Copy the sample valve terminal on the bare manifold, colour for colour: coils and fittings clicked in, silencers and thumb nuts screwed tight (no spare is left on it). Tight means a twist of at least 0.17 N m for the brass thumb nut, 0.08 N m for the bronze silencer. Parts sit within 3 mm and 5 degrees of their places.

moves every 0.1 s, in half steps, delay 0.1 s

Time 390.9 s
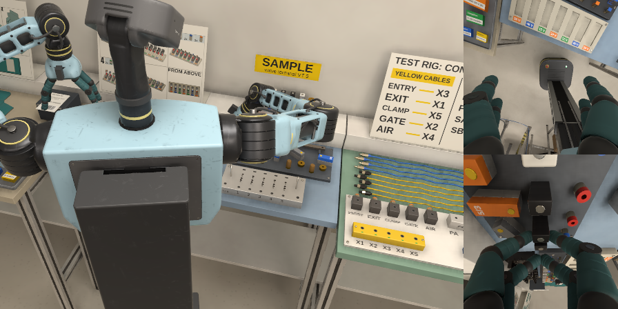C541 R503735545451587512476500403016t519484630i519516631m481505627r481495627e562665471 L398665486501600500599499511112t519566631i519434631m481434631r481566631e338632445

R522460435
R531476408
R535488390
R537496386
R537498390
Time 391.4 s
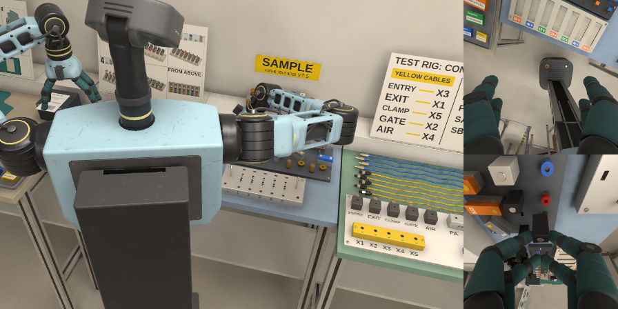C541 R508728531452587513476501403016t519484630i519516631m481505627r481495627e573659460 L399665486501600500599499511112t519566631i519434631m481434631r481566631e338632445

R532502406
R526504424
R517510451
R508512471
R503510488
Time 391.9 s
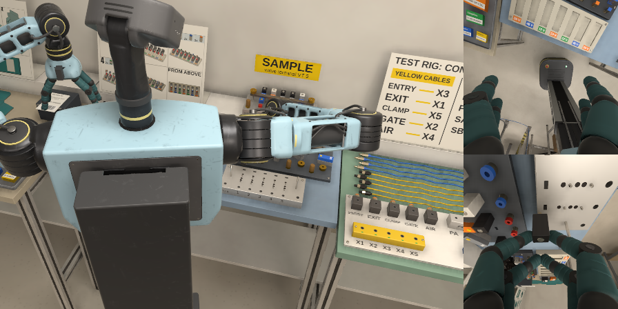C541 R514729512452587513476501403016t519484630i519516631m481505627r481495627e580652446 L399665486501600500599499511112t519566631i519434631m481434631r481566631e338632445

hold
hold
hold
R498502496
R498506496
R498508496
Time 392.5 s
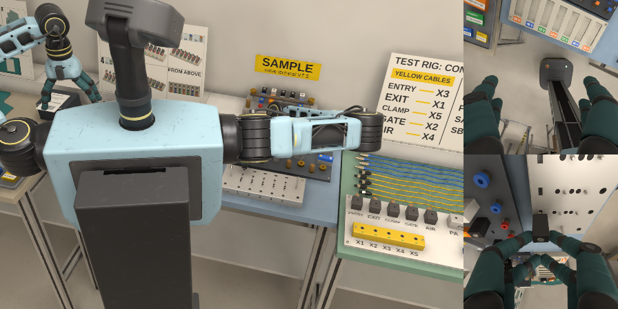C541 R515730511451587512476500403016t519484630i519516631m481505627r481495627e581652445 L399665486501600500599499511112t519566631i519434631m481434631r481566631e338632445

R498506496
R500506498
R500506498
R500506498
hold
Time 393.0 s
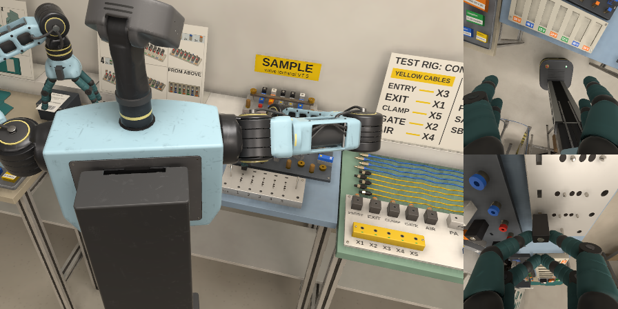C541 R515732511451587512476500403016t519484630i519516631m481505627r481495627e580652446 L399665486501600500599499511112t519566631i519434631m481434631r481566631e338632445

hold
hold
R498502496
R498508496
R498512496
R500514498
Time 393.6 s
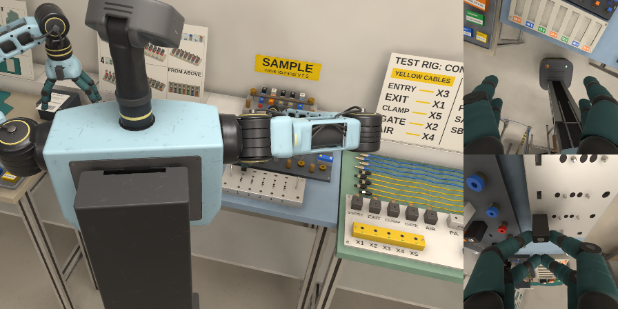C541 R515733511451587512476500403016t519484630i519516631m481505627r481495627e580653446 L399665486501600500599499511112t519566631i519434631m481434631r481566631e338632445

R500514498i500475487m500486492r500514492
hold
Rt500516493i500474486m500484491r500516491
Rt500518492i500473485m500482489r500518489
R500506498t500520492i500471484m500481488r500519488
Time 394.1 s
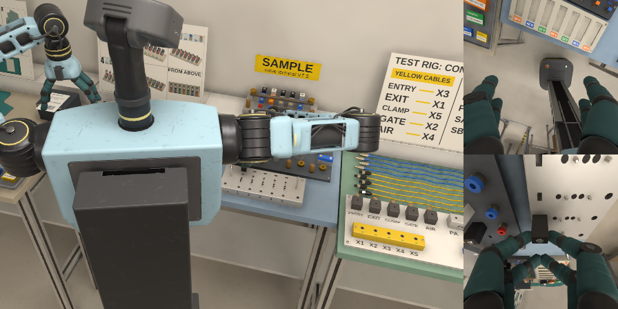C541 R514734511452587512476500403016t518483630i519515630m481505627r481495627e580653447 L398665486501600500599499511112t519566631i519434631m481434631r481566631e338632445

R500502498t500521491i500469482m500479486r500521486
R500498496m500478486r500522486
R500494496i500468481
hold
Rm500479486
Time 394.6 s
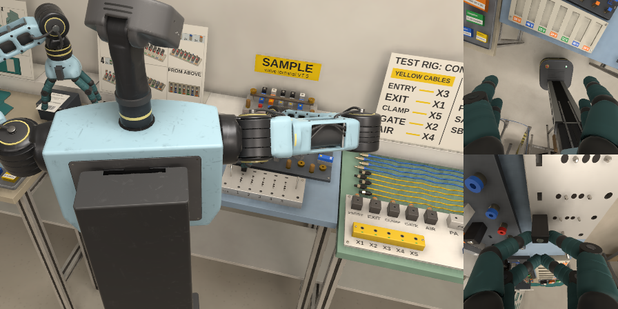C541 R514734511452587512476500403016t518484630i519515630m481505627r481495627e580653446 L399666486501600500599499511112t519566631i519434631m481434631r481566631e338633445

hold
hold
Rt500511496i500483493m500489494r500511494
R500498498t500501500i500501500m500499500r500499500
Rt500498500i500502500m500502500r500498500
R500496498t500496500i500504500m500504500r500496500
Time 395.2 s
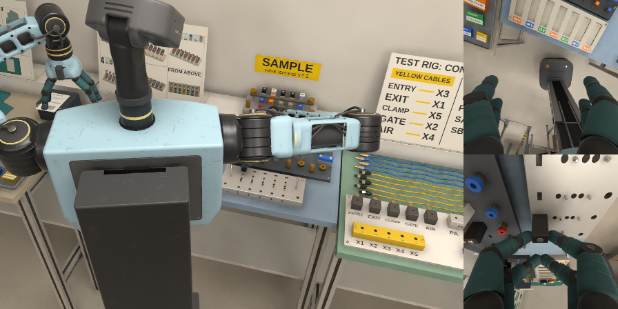C541 R515734511451586512476500403018t518482630i519517630m481506627r481493627e580653446 L399665486501600500599499511112t519566631i519434631m481434631r481566631e338632445

R498490498r500498500
R498482498
R498464498t500501500m500508502r500493502
R500450502t500500501i500502501m500510503r500490503
R510448527t500499501m500510503r500489503
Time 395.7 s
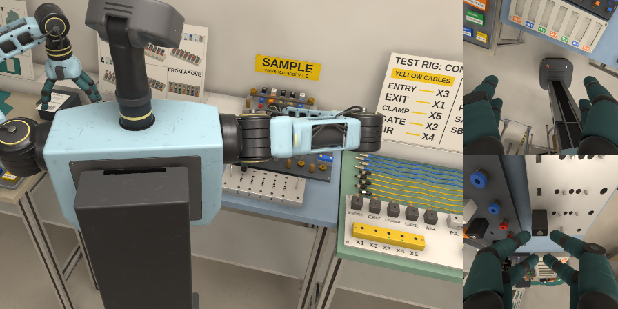C541 R514730511451587512476500403024t518480630i519520630m481512628r481488628e580652446 L399665486501600500599499511112t519566631i519434631m481434631r481566631e338632445

R522460559t500498501i500503501m500508502r500491502
R531478590t500498500i500502500
R536494606t500498500i500502500m500504501r500496501e472526562
R537512608
R532526598502500500500
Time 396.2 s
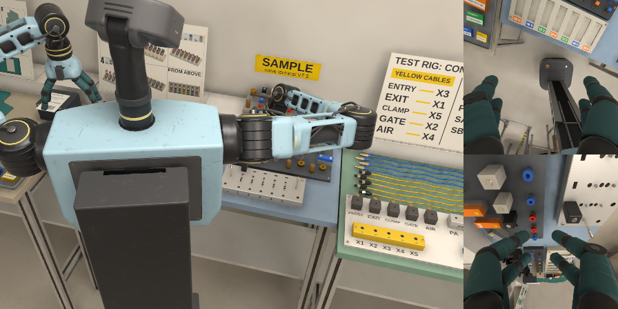C541 R520724527451586511477499403030t518477631i519523631m481522631r481478631e578654451 L399665486501600500599499511112t519566631i519434631m481434631r481566631e338632445

R524542571r500499500
R515550543
R507546518
R502534506
R500520500
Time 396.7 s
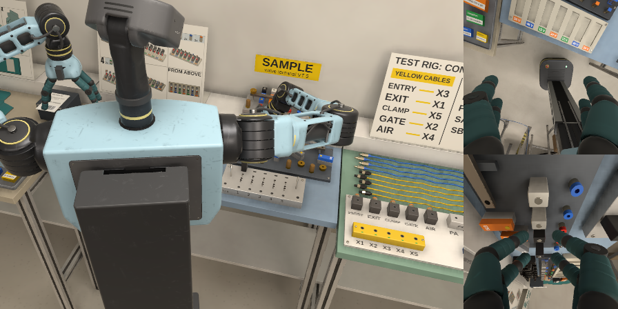C541 R524732539450586511477499403031t518477631i519523631m481523631r481477631e571660462 L399665486501600500599499511112t519566631i519434631m481434631r481566631e338632445

hold
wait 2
R500498498
hold
R498504498
R496510498
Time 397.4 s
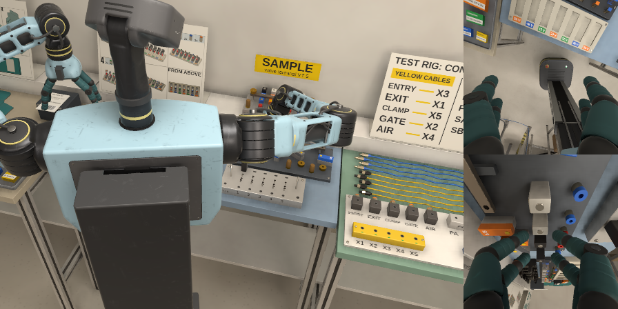C541 R524734540451586512477500403031t518477631i519523631m481523631r481477631e570661462 L399665486501600500599499511112t519566631i519434631m481434631r481566631e338632445

R496514498
R498514498
R498512500
hold
hold
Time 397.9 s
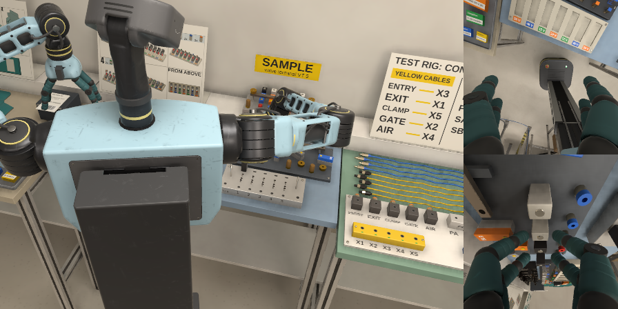C541 R524737540451586512477500403031t518477631i519523631m481523631r481477631e570663463 L399665486501600500599499511112t519566631i519434631m481434631r481566631e338632445

hold
Rt500505500i500495500m500495500r500505500
R500500498
Rt500505500i500495500m500495500r500505500
Rt500505500i500495500m500495500r500505500
Rt500503500i500497500m500498500r500503500
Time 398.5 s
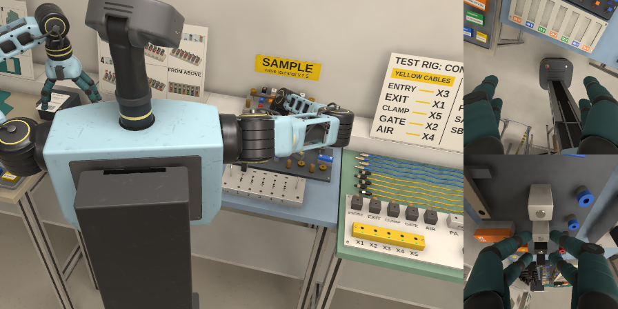C541 R524738540451586512477500403022t518481631i519519631m481519631r481481631e569663463 L399665486501600500599499511112t519566631i519434631m481434631r481566631e338632445

Rt500509496i500484494m500485494r500515494
Rt500518491i500471485m500473486r500527486
Rt500522489i500466480m500470482r500530482
Rt500519491i500469482m500481488r500519488
Rt500519491i500469483m500482489r500518489
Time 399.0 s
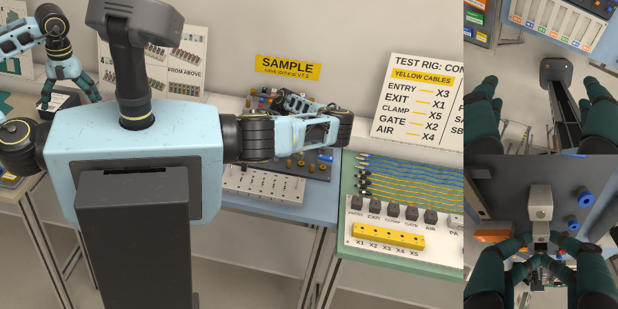C541 R524738540451586512477500403016t518485630i519516631m481505626r481495626e569663463 L399665486501600500599499511112t519566631i519434631m481434631r481566631e338632445

Rt500519492i500470484m500482490r500517490
Rm500483490
Rm500483491r500517491
hold
Rt500517492i500471485m500484491r500516491
R498490498t500517493i500472486m500485491r500515491
R498480496m500485492r500515492
R500460492i500473487
R501446480
R501448448t500516494m500486492r500514492
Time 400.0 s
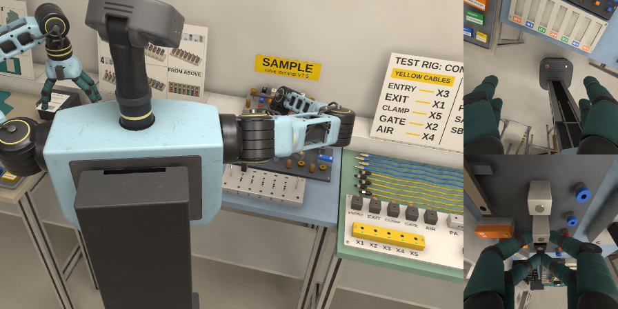C541 R523735540451586512477500403016t518484630i519516631m481505627r481494627e570662463 L399665486501600500599499511112t519566631i519434631m481434631r481566631e338632445

R501464412i500474487
R501482384t500515494m500487493r500513493
R503492376i500475488
R501496386
R498500406
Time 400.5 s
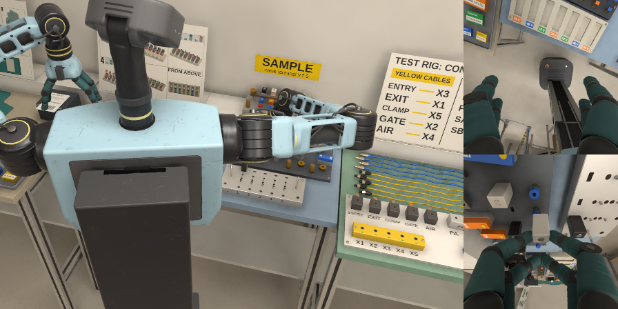C541 R524728522452587513476501403016t518484630i519516631m481505627r481494627e579653449 L399665486501600500599499511112t519566631i519434631m481434631r481566631e338632445

R496506436m500488494r500512494
R498514464i500476489
R499512484t500514495
hold
Rm500489494r500511494
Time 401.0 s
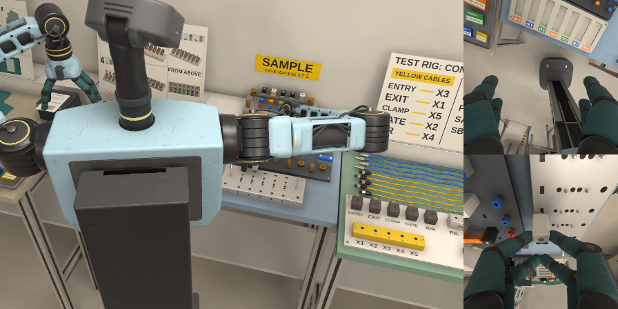C541 R524729509451586512476501403016t518484630i519516631m481505627r481494627e582648441 L399665486501600500599499511112t519566631i519434631m481434631r481566631e338632445

hold
hold
R496500498t500513495i500477490m500490495r500510495
R496504498
R496506496i500478490
R498508496
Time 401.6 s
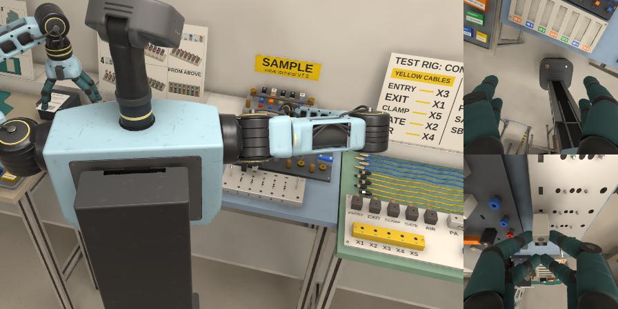C541 R523730509451586512477500403016t518484630i519516631m481505627r481494627e582648441 L399665486501600500599499511112t519566631i519434631m481434631r481566631e338632445

R498508496
R498508498
hold
hold
hold
